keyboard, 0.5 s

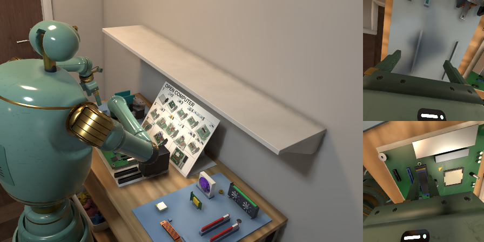R -205 915 1219, 0 100 0, 84 0 54, 21. L -373 841 1487, 20 97 16, 63 0 -78, 110. Base. Camera 964, 6 53 85, 99 -11 0

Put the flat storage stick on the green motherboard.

R> f3 x9
